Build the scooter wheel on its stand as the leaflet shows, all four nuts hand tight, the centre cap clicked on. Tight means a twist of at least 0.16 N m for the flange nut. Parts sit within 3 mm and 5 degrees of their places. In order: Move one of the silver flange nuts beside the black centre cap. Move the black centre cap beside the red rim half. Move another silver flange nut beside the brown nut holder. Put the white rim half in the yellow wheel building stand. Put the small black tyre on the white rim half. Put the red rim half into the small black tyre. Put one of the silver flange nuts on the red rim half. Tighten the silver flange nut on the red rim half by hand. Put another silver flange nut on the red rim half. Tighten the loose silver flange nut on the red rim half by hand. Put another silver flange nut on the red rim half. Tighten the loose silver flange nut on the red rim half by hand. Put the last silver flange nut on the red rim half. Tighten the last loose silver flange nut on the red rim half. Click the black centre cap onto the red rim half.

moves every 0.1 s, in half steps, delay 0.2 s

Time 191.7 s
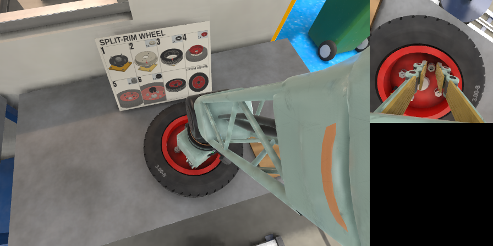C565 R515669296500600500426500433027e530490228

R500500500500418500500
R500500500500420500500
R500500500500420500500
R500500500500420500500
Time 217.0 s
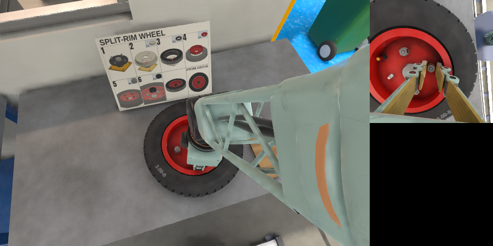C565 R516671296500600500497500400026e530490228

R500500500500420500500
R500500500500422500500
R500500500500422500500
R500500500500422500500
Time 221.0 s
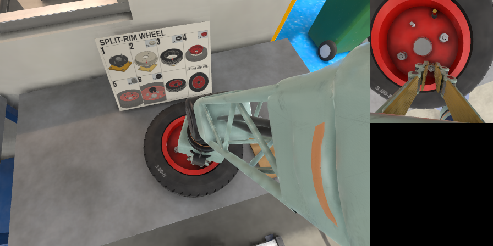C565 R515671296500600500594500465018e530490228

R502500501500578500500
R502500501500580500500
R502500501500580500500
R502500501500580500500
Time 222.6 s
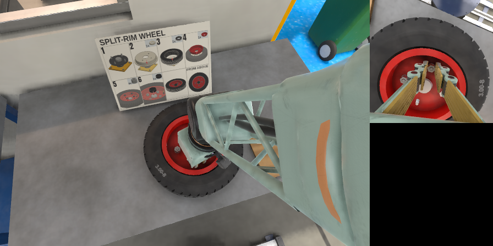C565 R515671296500600500411500455021e530490229

R499500502502500501514
R499500502502500501507
hold
hold
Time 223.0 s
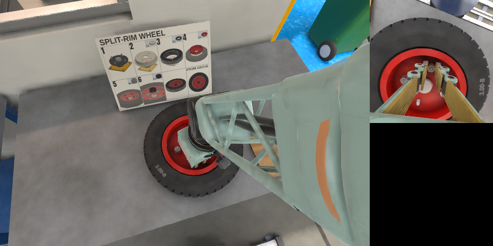C565 R515671296500600500411500455023e530490229

hold
hold
R500474500500494500500
R504448501500482500508
R518444509500464500500
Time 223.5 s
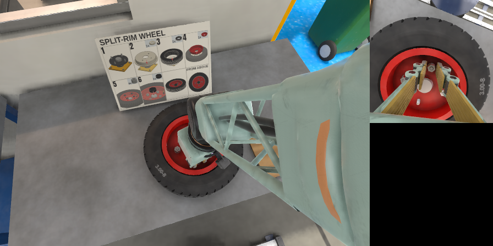C565 R515671296500600500411500455028e530490228

R533460524498448499500
R552478538498440499500
R566494546499440498500
R573502552501444498500
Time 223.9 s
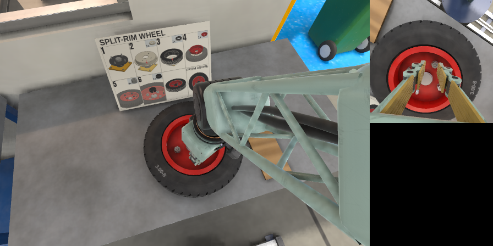C565 R519660299500600500425500434036e533487222

R571502549501444498500
R566500546501440498500
R560502544503438497500
R561502542503438497500
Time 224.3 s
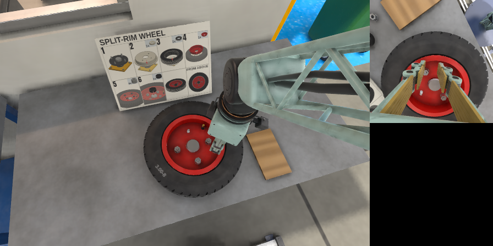C565 R534659309499600499461499408036e540489228

R563500543503438497500
R565502548501438496500
R567504548501438496500
R569506549502438499500
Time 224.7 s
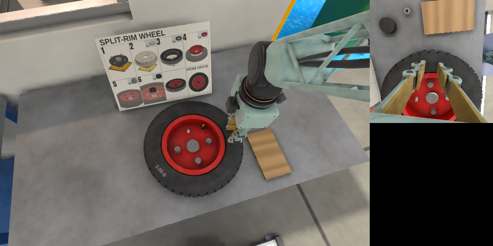C565 R547659318499600500508500400036e547492234

R566510546502438499500
R564516545503438497500
R562522545503436497500
R565528543503436497500
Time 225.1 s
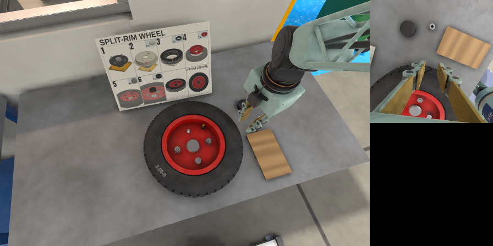C565 R562660328499600499553500415036e554497242

R562536545502436499500
R559540542502442499500
R554544538503452497500
R540538528503470497500
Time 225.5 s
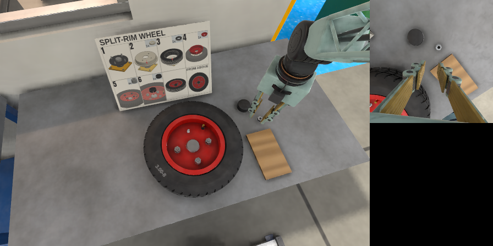C565 R576666338499600499587501451036e562504251

R527528520503486497500
R514514510
hold
R498500499502500499500
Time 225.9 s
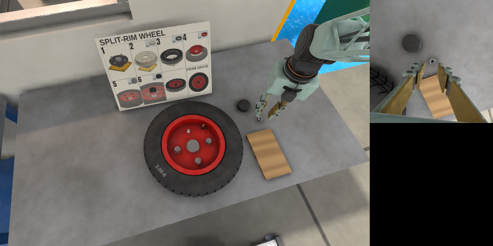C565 R585674344499600499597501475036e567511259

hold
hold
R500506500500480500500
R500514500500458500500
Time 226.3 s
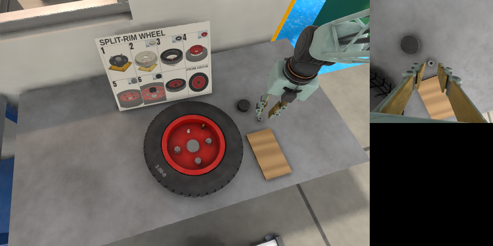C565 R586675345500600500597500475036e567511259

R499528502500452500500
R499536502500458500500
R500540500500476500500
R501534498
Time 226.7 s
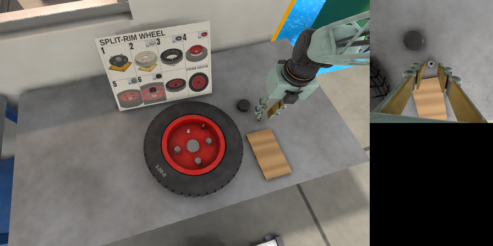C565 R586678345500600500600500499036e568512261

R500526500
R500522500502500499474
R500514500
hold
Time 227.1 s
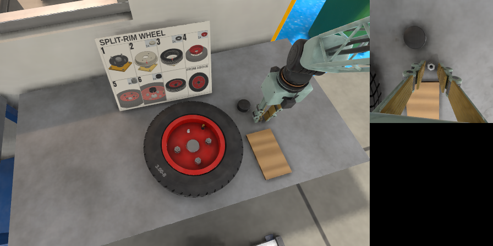C565 R586685345500600499599500510036e568516265

hold
hold
hold
hold
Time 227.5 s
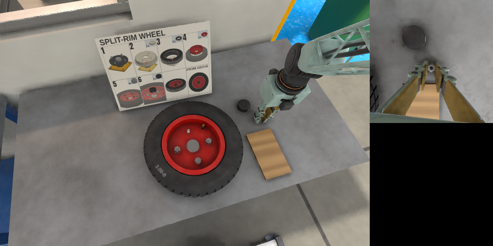C565 R586687345500600500599500510018e568516265

hold
R495470496500498500500
R487440494500492500500
R475422487498466499500
R463424483498438501500
R457426482498424501500
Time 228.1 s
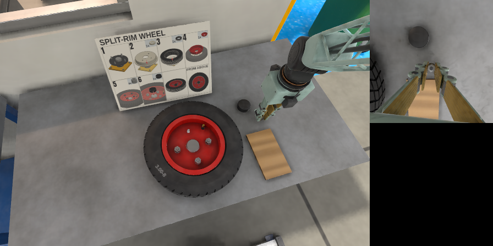C565 R584678344501600501599499516018e567513261

R457430482498422501500
R452442484496420501500
R447454483496420501500
R438468482498420501500
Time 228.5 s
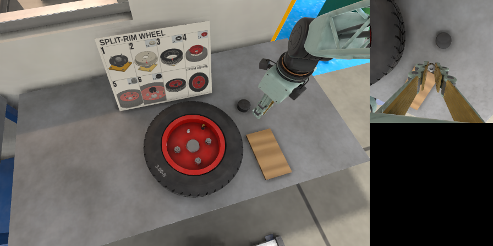C565 R575663340501600501574499567018e561503250

R430476482499420502500
R424488483499422502500
R419496483498422501500
R418500483498422501500
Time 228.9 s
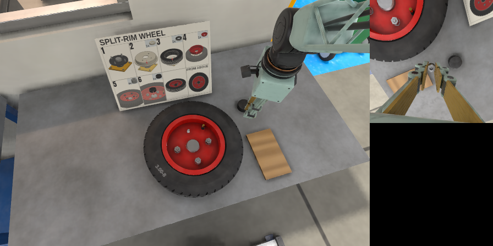C565 R560656336501600501522499598018e554498244

R418502481498422501500
R418502481499422502500
R418500483499420504500
R418500481499422504500
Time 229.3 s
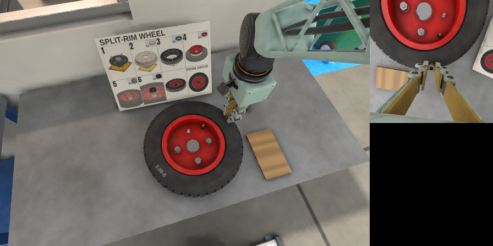C565 R542656332502600500462500593018e544497241

R418502481499422504500
R416502482499422504500
R419502483497422503500
R428506484498426501500
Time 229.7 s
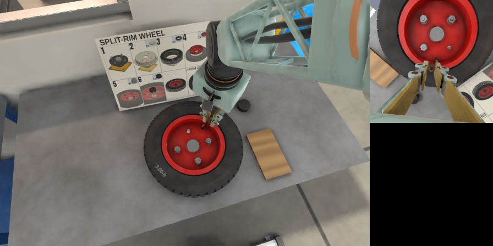C565 R524656328502600501416501554018e536495239

R439514487499434504500
R460524493499456504500
R480530498499478504500
R492522500499492504500
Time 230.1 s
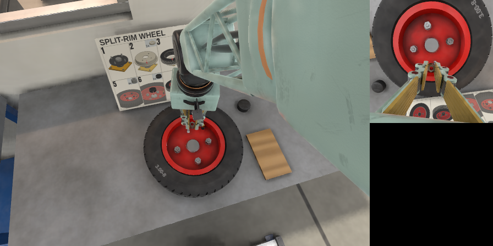C565 R509659325502600500400502504018e528496238

R499508498501498502500
hold
hold
R499512502
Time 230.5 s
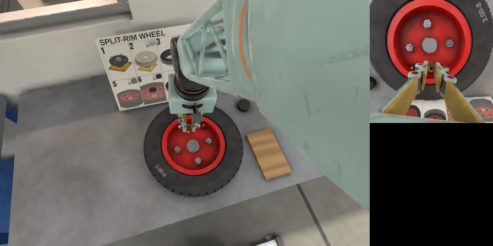C565 R508662325500600500400500498018e527497241

R499524502
R499526502
R500518500
R500516500
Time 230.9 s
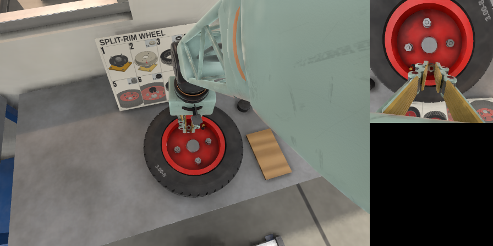C565 R508666325500600500400500498018e526498242

R500516500
hold
R500502500
hold
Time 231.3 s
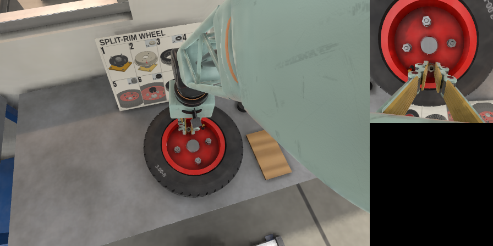C565 R508669325500600500400500498018e526500244

hold
R499500502500534500500
R501500502500570500500
R501500502500582500500
R501500502500582500500
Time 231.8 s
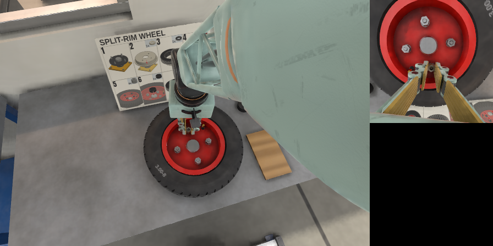C565 R508669325500600500400500509018e526500245

R501500502500582500500
R502500501500582500500
R504500501500582500500
R504500501500582500500
